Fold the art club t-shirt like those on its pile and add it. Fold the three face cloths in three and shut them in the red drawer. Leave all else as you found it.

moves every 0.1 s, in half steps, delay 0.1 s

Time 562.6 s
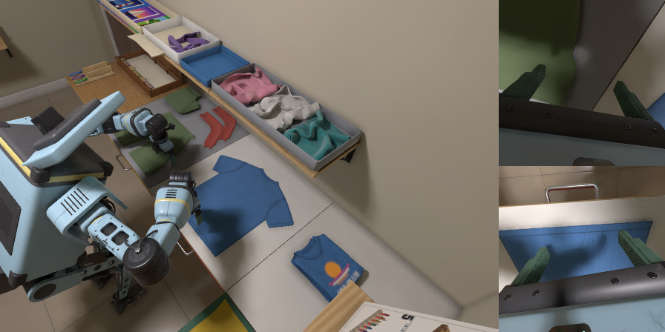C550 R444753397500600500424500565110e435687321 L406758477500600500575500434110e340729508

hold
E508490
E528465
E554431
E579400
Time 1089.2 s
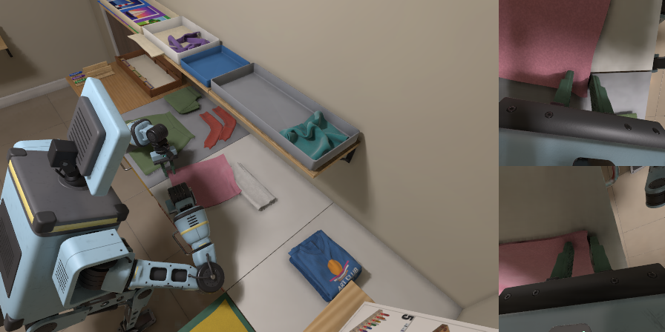C550 R434768412487595528410501457022e469746331 L412768461514595473410501457022e335740500

R505504503497500501494 L503506502499500502495
R505506503 L505508503
R505506503500500500495 L505508503499500502495
R505506503 L505506503
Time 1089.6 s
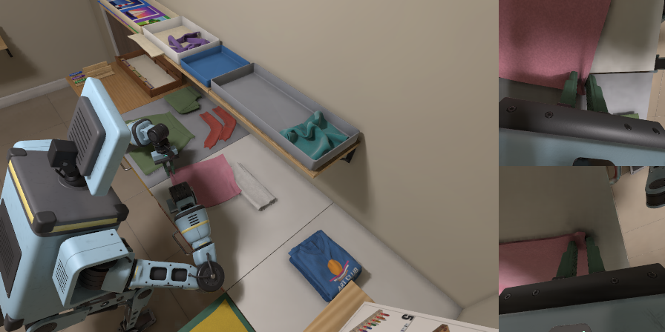C550 R434768412487595528410501457012e469746332 L413768462514595472410501457011e335740499

R506506502499502502496 L503506502499500502497
R506506502 L506508502
R506506502 L506508502
R506506502500500500495 L505506503
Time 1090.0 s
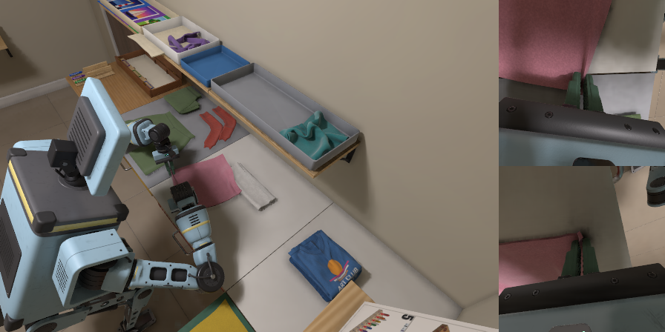C550 R435768413487595528409500458005e469746331 L414768462514595471410501457007e336740499

R506508502
R503508502 L502508501
L502508501
R503506499
R503506499
hold
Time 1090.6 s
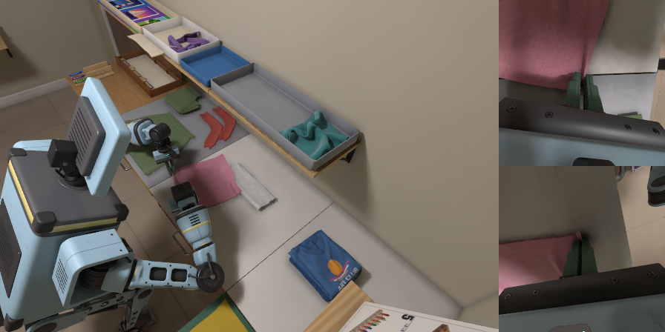C550 R436768413487595529410500457003e469746331 L415768462514595471410501457007e337739499

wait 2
L500504500502500501500
R503504499498500499500 L500502500
R501500498 L498500499501500498500
R501498498501498498500 L497496498
R501494496 L495492497
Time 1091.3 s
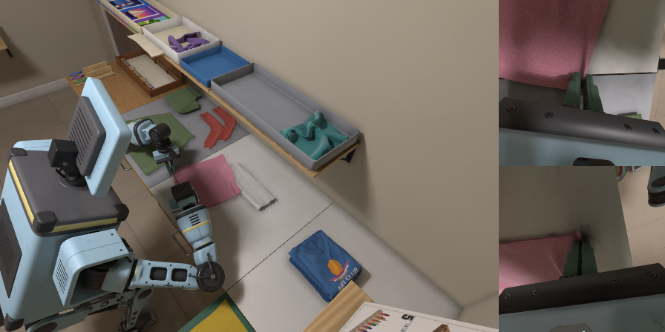C550 R436768413487595528410501457003e469746331 L415768462514595472410501457006e336739499

R499490494501498498500 L495488497501500498495
R498490496501498498500 L493490496499498497500
R497492498501498498500 L492492495499498497500
R498496496501498498500 L490496493501498498500
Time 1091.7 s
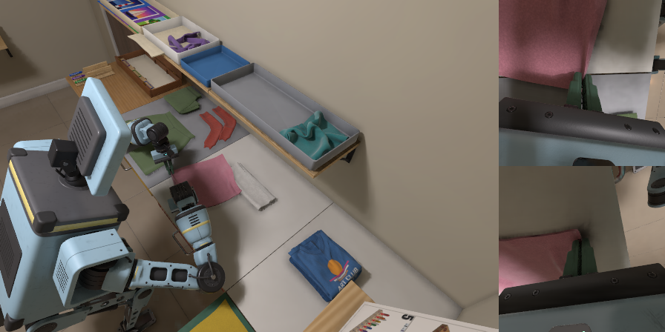C550 R436766412488595529410502456003e469745331 L413766461516595472410503457004e335739500

R497498493501496498500 L488498492501496498500
R496500492503494499500 L488498492499494497500
R494500494503494499500 L488498492498494499500
R493498493500494500500 L488500490498494499500
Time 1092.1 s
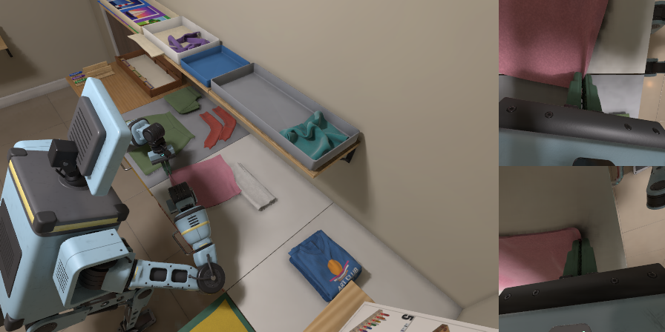C550 R435766411488594530412504453002e470745330 L411765460519594473411504454004e333739500

R494498491500494500500 L486500488501494498500
R494498491503494499500 L484500487501494498500
R494498491503492499500 L484498487498494499500
R494498491502492501500 L483498486498494499500
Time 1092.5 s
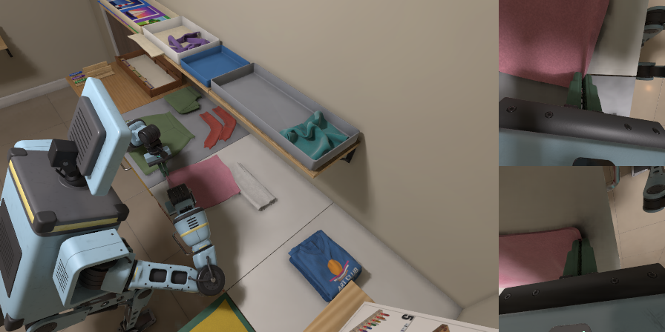C550 R433765410487594531414504450002e470745328 L408765457521594474413505450004e330740500

R492500490500494500500 L481500485498494499500
R491500489500494500500 L480500482499492497500
R491500489502494501500 L480500482
R489502488503494499500 L479500481500494500500
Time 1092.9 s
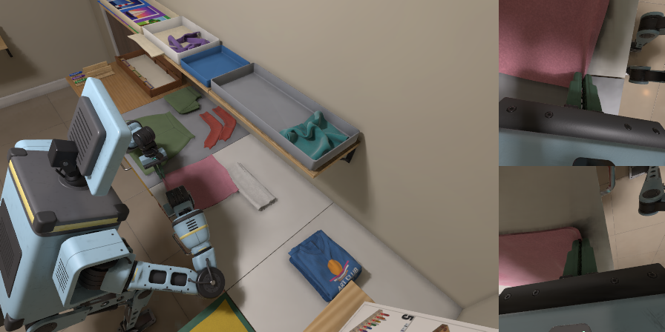C550 R432765407485594531416505445002e470745326 L404765454523594474416506446004e327741501

R490502486501494498500 L476500482498492499500
R488500485500492500500 L474500481
R487500487502492501500 L473500482498494499500
R489500488502494501500 L473500480500494500500
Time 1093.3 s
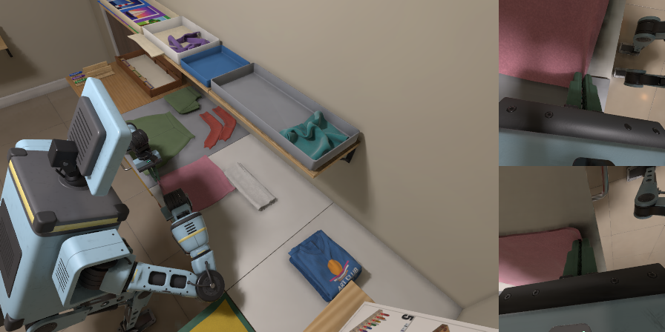C550 R429765405483593532419506441002e469745324 L399765450525593474418506442004e324742501

R489500488501494498500 L473500480501494498500
R491500489501494498500 L476500482501494498500
R492500490 L480498482498496499500
R494498491500498500500 L484498485498496499500
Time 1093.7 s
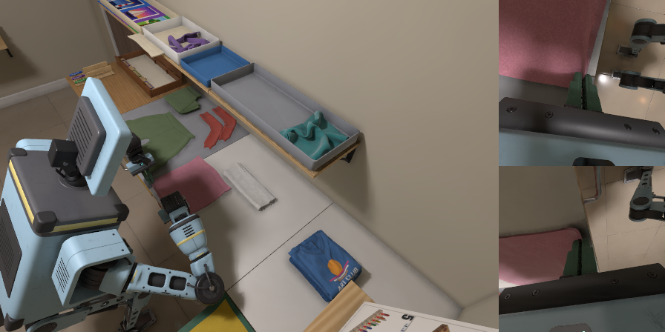C550 R427765402482593533422507438002e469746322 L393765445528593476422507438004e320742501

R494498494500498500500 L488500490
R497500498500498500500 L492500494
hold
L499500502
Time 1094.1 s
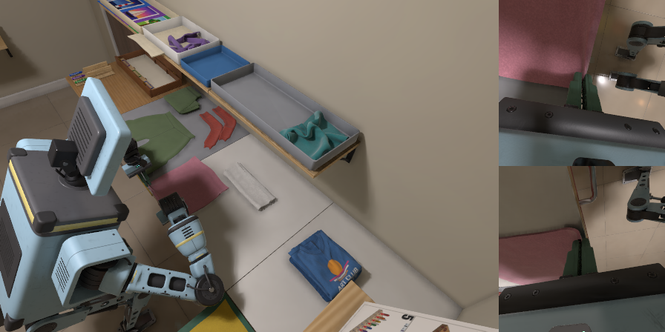C550 R426765401482593533423507437002e469746321 L391765443529593475422507437004e320743501

hold
hold
R502494501 L503494502
R505488503 L508490503
R510482507 L512484508
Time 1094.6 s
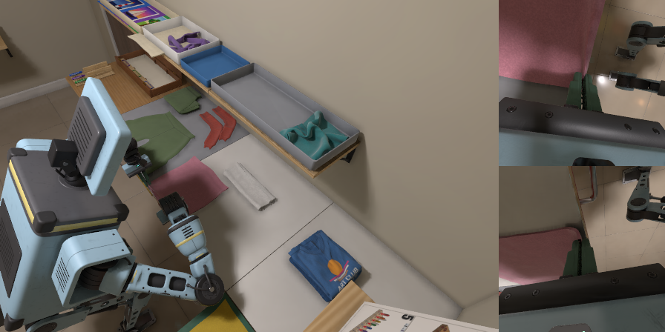C550 R426764401482593533423507437002e469745321 L391764443529593475422507437004e320743501

R512478510500498500500 L515480510
R516476513 L520478513500498500500
R519476515 L521476516
R520476518499500504500 L522476517498498503500
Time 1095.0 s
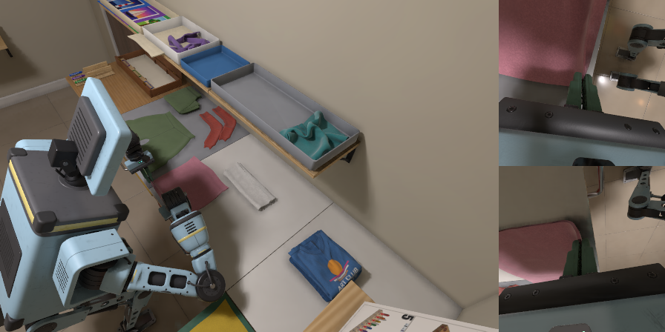C550 R429760404481593532423507436002e470743324 L395760445529593475423507437004e323741502

R520476518498500506500 L522478517495498504500
R521478519494500508500 L523480520492500504500
R522480522493500510500 L522478522490500508500
R523482523494500513500 L522480522489498509500
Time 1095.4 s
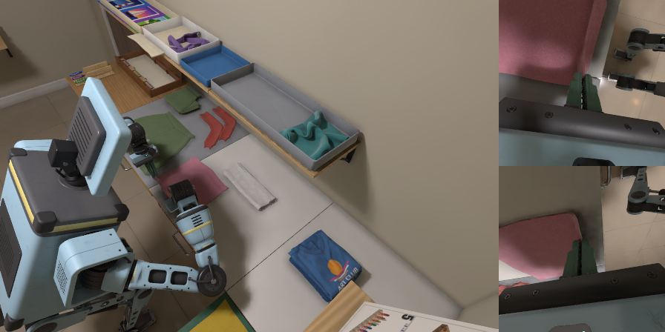C550 R433755408476592530423501436002e471740328 L400755449525592471423502437004e327738502

R525484521494500513500 L525482521489498509500
R525490521492500512500 L526488519489500509500
R523494520492500512500 L524494518489500509500e521490497
R523498520491500513500 L522498517491500511500
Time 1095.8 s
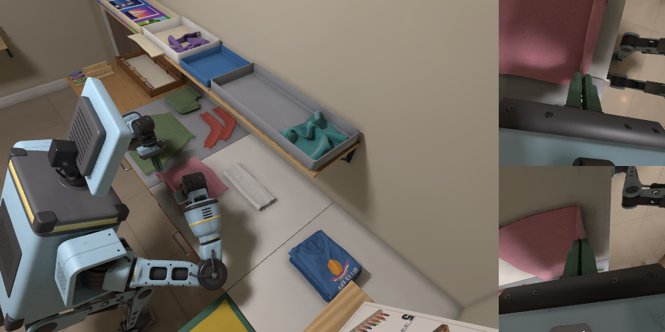C550 R438752412468591525423490436002e472739332 L405752454519591464423491437004e331737501

R522502517491500513500 L521502519491500511500
R521506516490500512500 L520506518490500512500
R521508516490500512500e503484517 L521508519490498512500
R522510517490500512500e506476513 L521510519490498512500
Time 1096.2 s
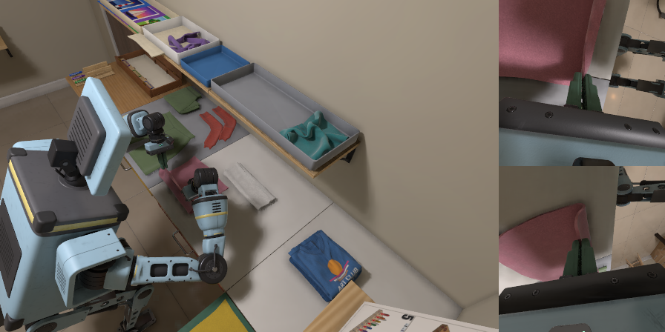C550 R443752416459589518425478438002e471738337 L409752458511589457424479438004e336736501

R522512517491500511500e502484518 L520512518490500512500
R520516518491500511500 L520514518490500512500
R520520518490500512500 L519518515491500513500e522490495
R518520517490500512500 L519520515491500513500e521482497
